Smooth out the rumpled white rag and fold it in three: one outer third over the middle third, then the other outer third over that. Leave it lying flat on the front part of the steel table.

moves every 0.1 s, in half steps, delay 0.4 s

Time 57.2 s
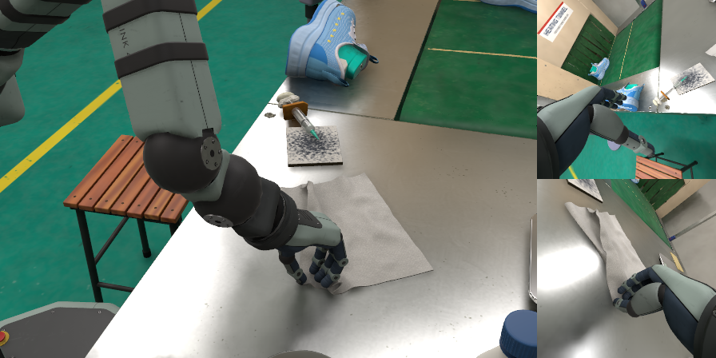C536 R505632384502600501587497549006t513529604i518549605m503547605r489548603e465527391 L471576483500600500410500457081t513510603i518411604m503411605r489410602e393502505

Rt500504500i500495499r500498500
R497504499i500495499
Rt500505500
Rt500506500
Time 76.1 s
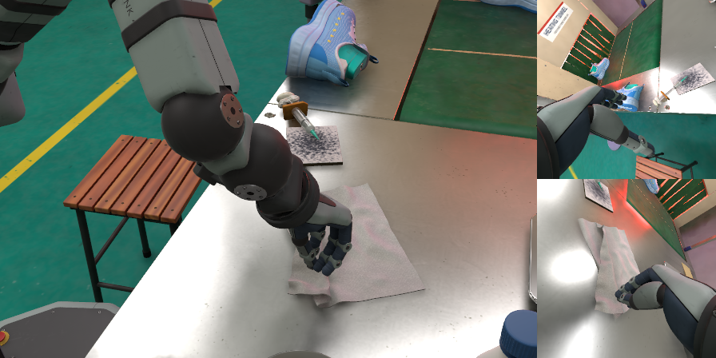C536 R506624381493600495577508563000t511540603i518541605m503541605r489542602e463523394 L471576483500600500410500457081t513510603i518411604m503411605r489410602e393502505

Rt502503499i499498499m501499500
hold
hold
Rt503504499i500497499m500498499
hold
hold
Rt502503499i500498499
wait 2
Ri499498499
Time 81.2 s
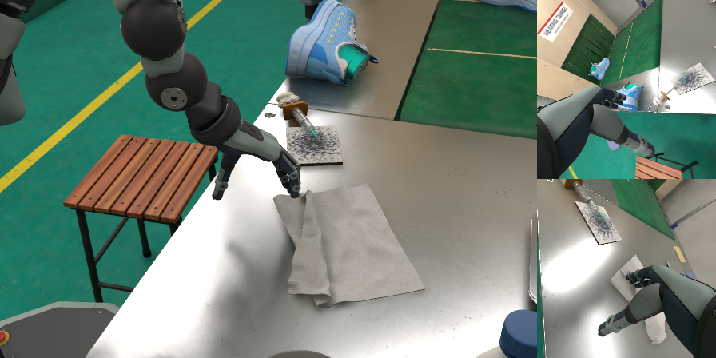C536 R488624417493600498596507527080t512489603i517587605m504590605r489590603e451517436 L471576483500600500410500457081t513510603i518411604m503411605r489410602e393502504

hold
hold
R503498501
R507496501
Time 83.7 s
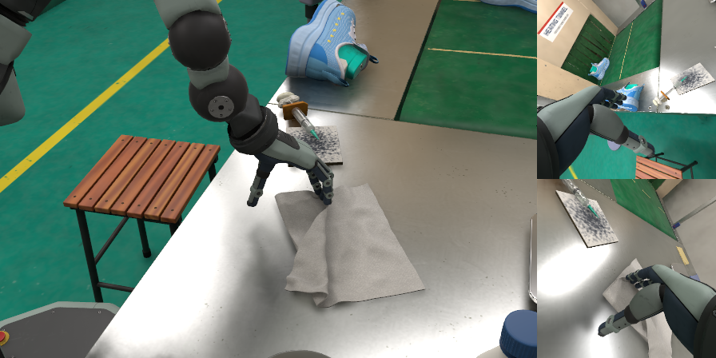C536 R500630420493600498596507527080t512489603i517587605m504590605r489590603e456524439 L471576483500600500410500457081t513510603i518411604m503411605r489410602e393502504

hold
hold
hold
R501490502
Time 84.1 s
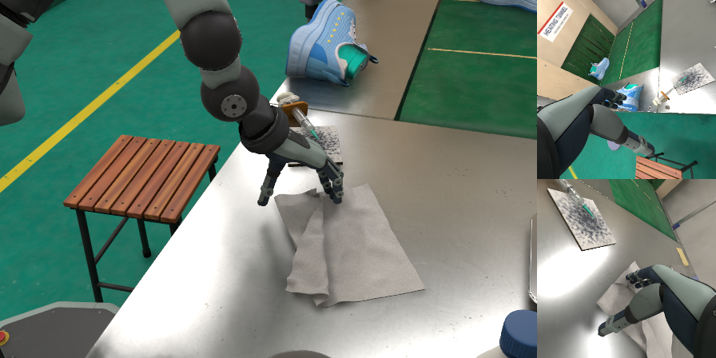C536 R504630421494600498596507527080t512489603i517587605m504590605r489590603e457525440 L471576483500600500410500457081t513510603i518411604m503411605r489410602e393502505

R503480503
R502474499
R496470495500498500500
R491468489
R488468481
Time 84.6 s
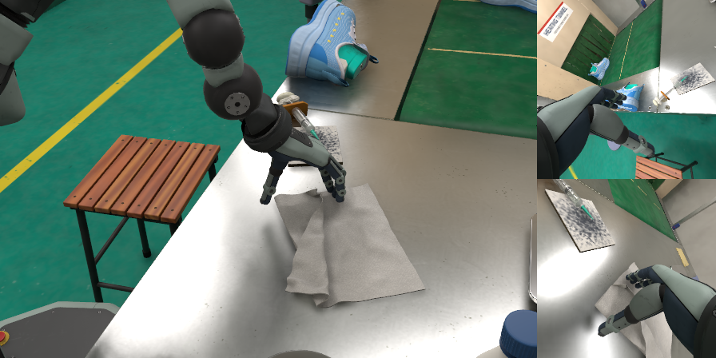C536 R504629421494600498596507527080t512489603i517587605m504590605r489590603e456525440 L471576483500600500410500457081t513510603i518411604m503411605r489410602e393502504

R482474477
R476478473
R473484472
R472490473
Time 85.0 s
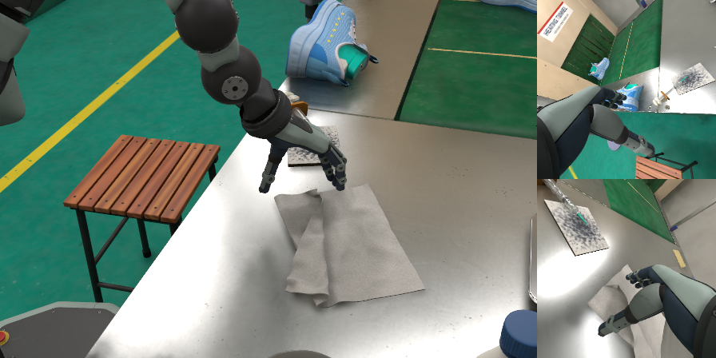C536 R504623419494600498596507528080t512489603i517587605m504590605r489590603e453521438 L471576483500600500410500457081t513510603i518411604m503411605r489410602e393502504

R470492475
R474494478
R478496483
R481498486
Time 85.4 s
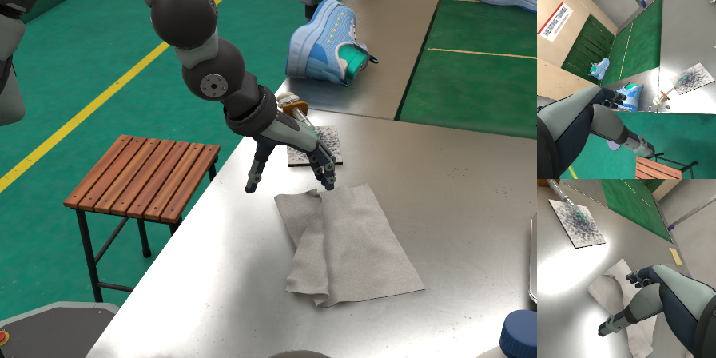C536 R499619414494600498596507528080t512489603i517587605m504590605r489590603e451516434 L471576483500600500410500457081t513510603i518411604m503411605r489410602e393502505

R488498492
hold
hold
hold
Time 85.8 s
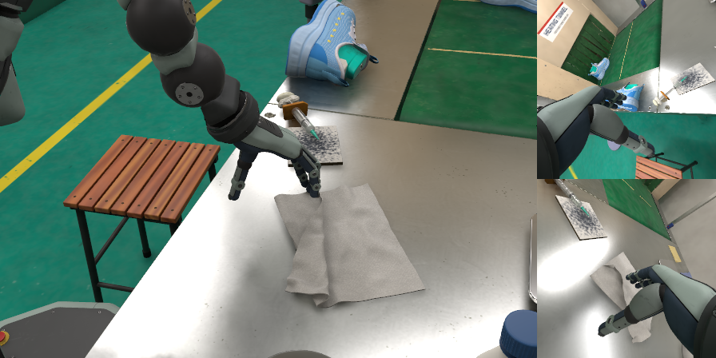C536 R494618409494600498596507528080t512489603i517587605m504590605r489590603e450513429 L471576483500600500410500457081t513510603i518411604m503411605r489410602e393502505

R493500499500506500500
R490500496500510500500
R487502495500514500500e502508514
R484506493500516500500
R482514494500518500500
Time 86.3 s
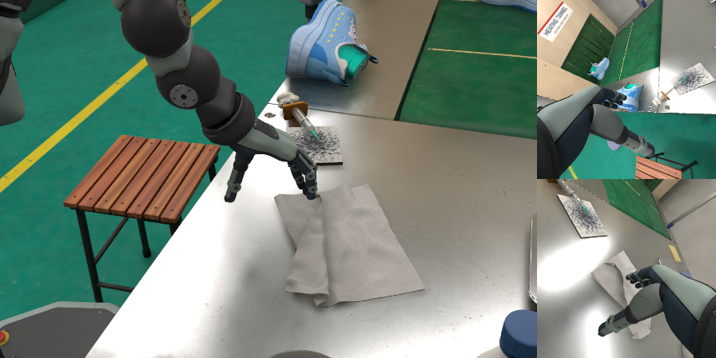C536 R494618408494600498596507528080t512489603i517587605m504590605r489590603e450513428 L471576483500600500410500457081t513510603i518411604m503411605r489410602e393502505

R487518495500520500500
R490520496500522500500
R494520496500522500500
R496522495500518500500
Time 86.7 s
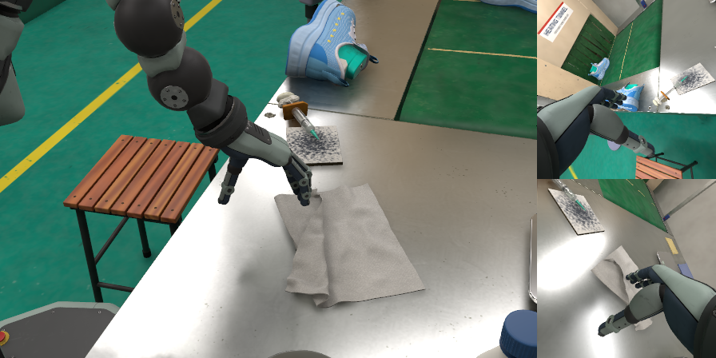C536 R491619407493600499598507518080t512489603i517587605m504590605r489590603e450514430 L471576483500600500410500457081t513510603i518411604m503411605r489410602e393502505

R497524497500512500500
R498524496500510500500
R499520498500508500500
R498510501
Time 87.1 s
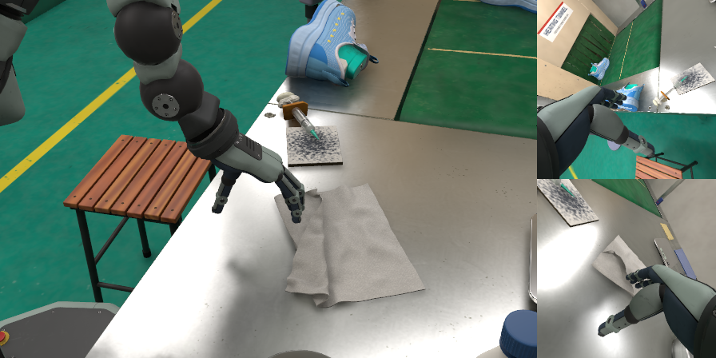C536 R489624406493600500600507502080t512489603i517587605m504590605r489590603e452517435 L471576483500600500410500457081t513510603i518411604m503411605r489410602e393502505

hold
R498498501
hold
hold
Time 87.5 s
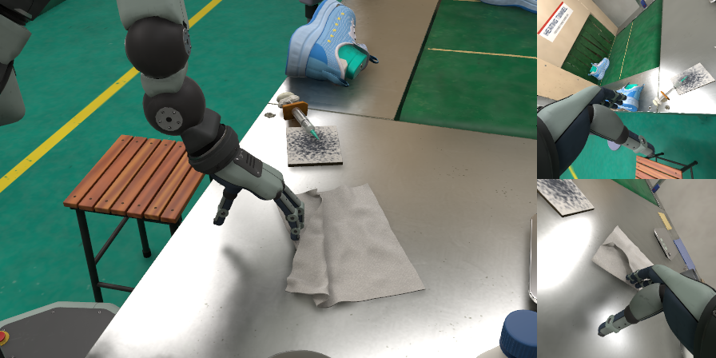C536 R489629405492600501600508494080t512489603i517587605m504590605r489590603e456522437 L471576483500600500410500457081t513510603i518411604m503411605r489410602e393502505

R502498499
R505498496
R508496494499500498500
R514496497
R517494499
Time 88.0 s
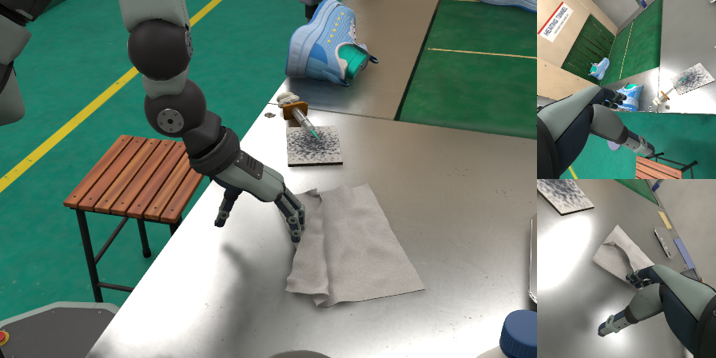C536 R490630405493600501600508494080t512489603i517587605m504590605r489590603e456523438 L471576483500600500410500457081t513510603i518411604m503411605r489410602e393502505

R518490501
R520490501
R520492501
R517494499
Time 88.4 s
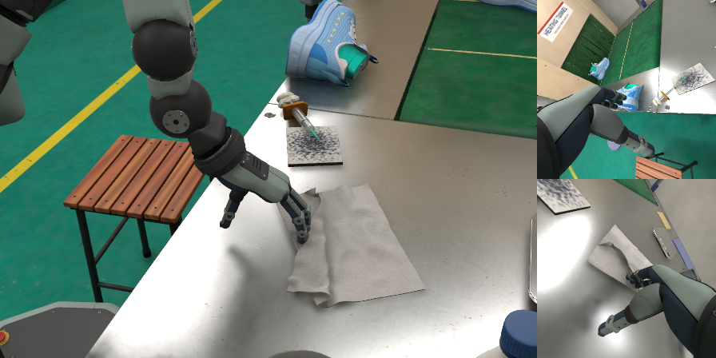C536 R492629404493600500600507494080t512489603i517587605m504590605r489590603e457523437 L471576483500600500410500457081t513510603i518411604m503411605r489410602e393502505

R515494500
R513496499
R509498501e504508505
R504498500
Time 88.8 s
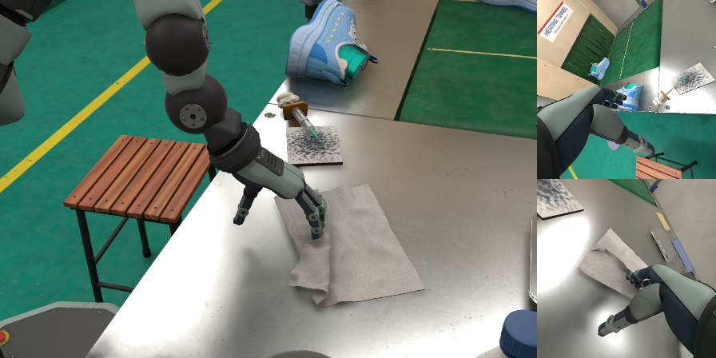C536 R497628404493600500600507494080t512489603i517587605m504590605r489590603e456523437 L471576483500600500410500457081t513510603i518411604m503411605r489410602e393502505

hold
hold
hold
R501498502500502500500
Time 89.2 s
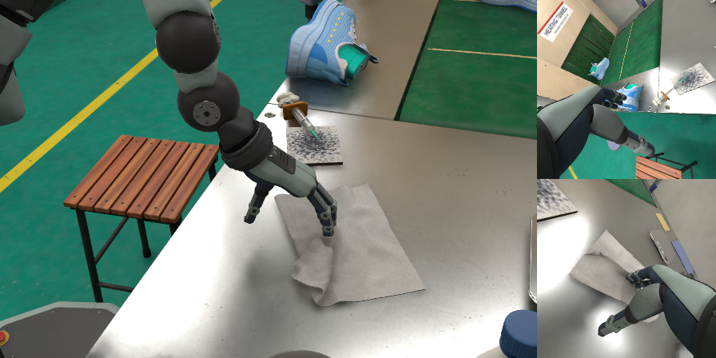C536 R500627404493600500600507494080t512489603i517587605m504590605r489590603e457523437 L471576483500600500410500457081t513510603i518411604m503411605r489410602e393502505

R504498500500506500500
R508498499500510500500
R509498496500512500500
R508496493500514500500
R507496491499514498500
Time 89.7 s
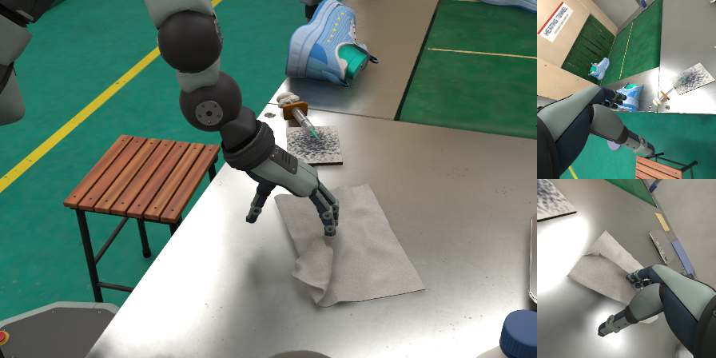C536 R501627404493600500600507493080t512489603i517587605m504590605r489590603e457524438 L471576483500600500410500457081t513510603i518411604m503411605r489410602e393502505

R504498488499514498500
R503498486500512500500
R503498486500510500500
R504498488500508500500
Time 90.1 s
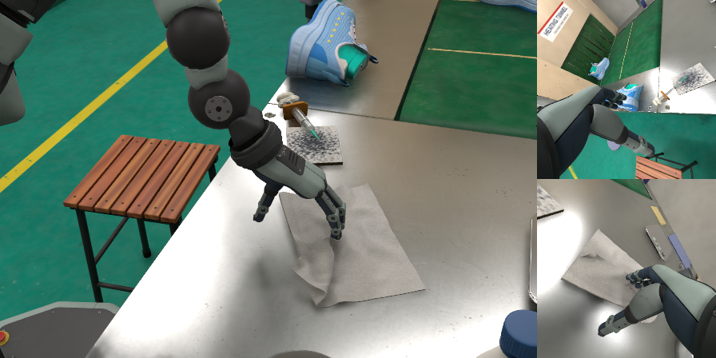C536 R503627403493600501599507485080t512489603i517587605m504590605r490590603e457525440 L471576483500600500410500457081t513510603i518411604m503411605r489410602e393502505

hold
R499498498500502500500
hold
hold
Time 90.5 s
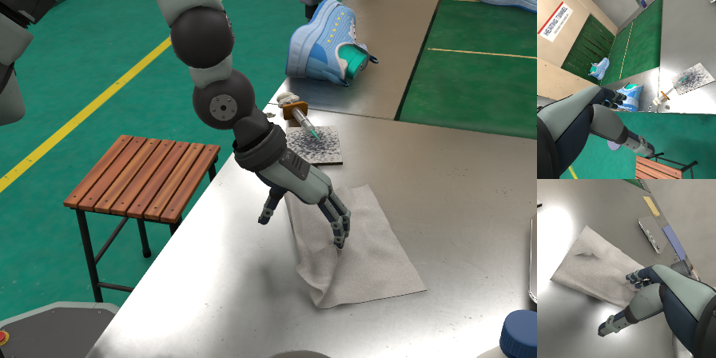C536 R504627400493600502597507476080t512489603i517587605m504590605r490590603e457526440 L471576483500600500410500457081t513510603i518411604m503411605r489410602e393502505

R491492504
R483486507
R483480505499494498500
R483476501499488498500
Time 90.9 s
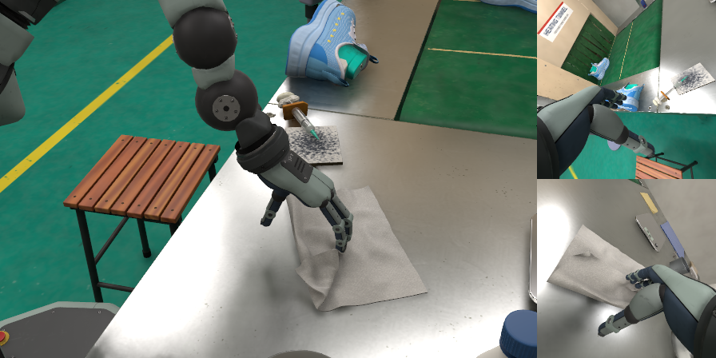C536 R505627399493600502596507474080t512489603i517587605m504590605r490590603e457526440 L471576483500600500410500457081t513510603i518411604m503411605r489410602e393502505

R485472495500482500500
R484470492500478500500
R484472492500478500500
R487476495500478500500
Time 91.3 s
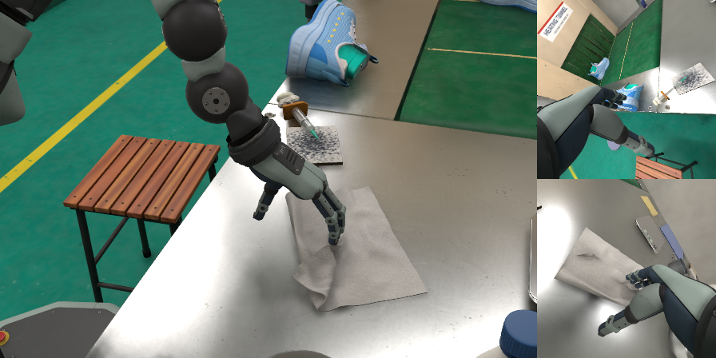C536 R502624400494600501597506477080t512489603i517587605m504590605r490590603e455524440 L471576483500600500410500457081t513510603i518411604m503411605r489410602e393502505

R488478492500476500500e497484467
R489482489500478500500
R490484487500480500500
R492488486500482500500
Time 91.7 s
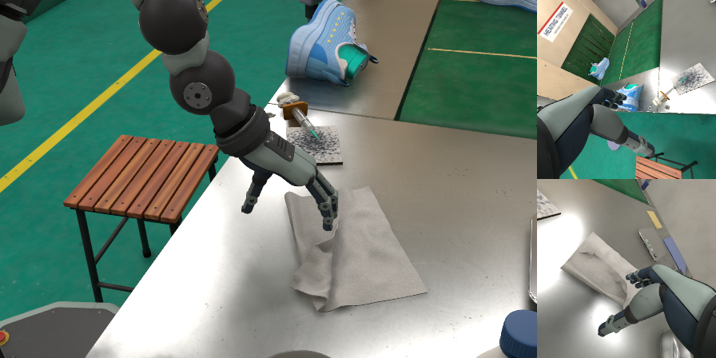C536 R499619398494600500599506492080t512489603i517587605m504590605r490590603e453517434 L471576483500600500410500457081t513510603i518411604m503411605r489410602e393502505

R495490489500484500500
R497494493500488500500
hold
hold
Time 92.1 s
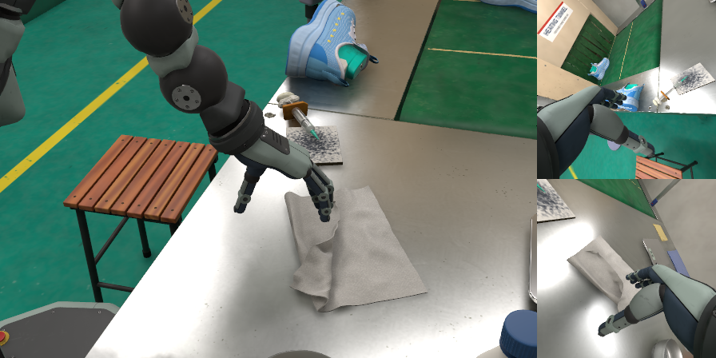C536 R498615396494600499599506508080t512489603i517587605m504590605r490590603e452514426 L471576483500600500410500457081t513510603i518411604m503411605r489410602e393502505

hold
R500500500500506496500t500503501i500497500m500496500r500497500
R505502496499512492500t500507501i500493500m500493500r500493500
R508504494500518489500t500510501i500491500m500490500r500490500
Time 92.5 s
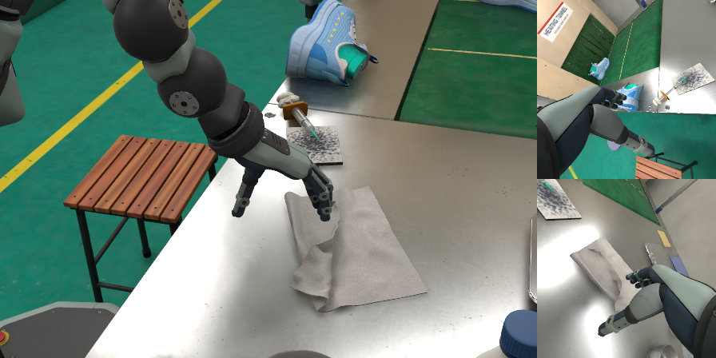C536 R497614394494600499599507515080t512489603i517587605m504590605r490590603e452512421 L471576483500600500410500457081t513510603i518411604m503411605r489410602e393502505

R510504494499524487500t500507500i500492499m500489500r500490500
R510506494498526486500t500505500i500498499m500495500r500496500
R512506493498528484500t500503500m500499500r500496500
R513508490498530484500t500506500i500496500m500499500
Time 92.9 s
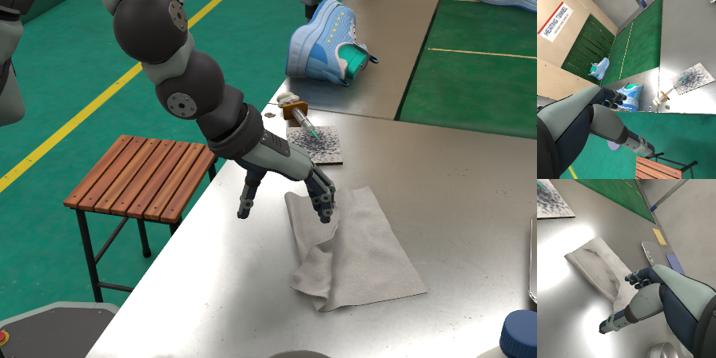C536 R499615394497600499600503509077t512494604i517582606m504585605r490585603e452513422 L471576483500600500410500457081t513510603i518411604m503411605r489410602e393502505

R513508490498530484500t500502500i500498500r500500499
R512508493498528484500t500503500i500497500r500499500
R511508495498524484500t500500501i500501500m500498500
R507506497499520487500t500500501r500499500
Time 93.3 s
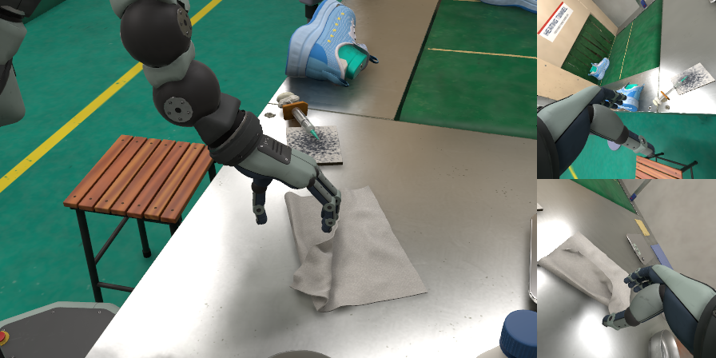C536 R502617392508600498599492489064t513501604i517577605m504578605r490577603e454516428 L471576483500600500410500457081t513510603i518411604m503411605r489410602e393502505

R506504498499516492500t500499500e499526535
R502500499500508494500t500500499
hold
hold
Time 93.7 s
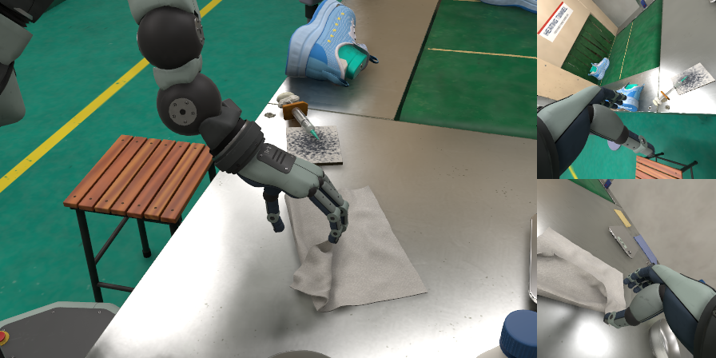C536 R505619390518598494593481470059t513503605i517575605m504576605r490576602e456523439 L471576483500600500410500457081t513510603i518411604m503411605r489410602e393502505

hold
R498506501498502501500e503506503
R500512500497504499500
R499518498e512516502
